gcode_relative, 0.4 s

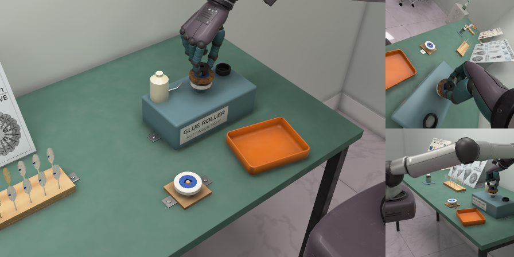R 605 60 142, 1 0 -100, -31 95 0, 14, tips 13 26 124, 15 66 125, 7 45 63, -10 42 56, -22 42 51. Camera -167 581 791, 63 -41 -66, -51 -86 4

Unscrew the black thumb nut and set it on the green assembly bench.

G91 G1 X1.4 Y-1.6 Z0.0 A-0.2 B-0.4 C26.6 S0.0
